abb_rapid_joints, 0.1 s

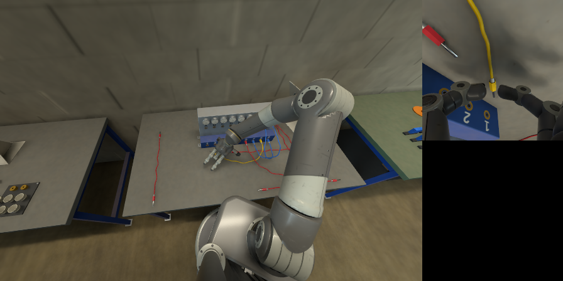R joints -2 52 34 118 -58 17 -95, 448 319 846, 1 28 -96, -97 22 6, 16, tips 0 -22 157, 30 124 157, 0 18 159, -30 124 158. Torso joints 841. Base. Head 24 56. Camera 5 185 1698, 51 22 -83, 40 -92 0
MoveAbsJ [-2.0,51.5,34.2,118.1,-58.3,16.5,-95.2], vmax, fine, tool0;
g_MoveTo 16.1;
Set_thumb [0.0,-21.6,156.7];
Set_index [30.3,124.2,157.5];
Set_middle [0.0,17.8,158.7];
Set_ring [-30.3,123.5,158.0];
Set_torso [841.2];
Set_base [0.0,0.0,0.0];
Set_head [23.6,56.5];

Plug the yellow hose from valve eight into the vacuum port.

MoveAbsJ [-5.4,53.6,31.0,116.5,-59.3,13.9,-92.4], vmax, fine, tool0;
g_MoveTo 0.0;
Set_thumb [0.0,-17.1,155.2];
Set_index [30.3,121.5,159.2];
Set_middle [0.0,10.1,155.0];
Set_ring [-30.3,120.5,160.0];
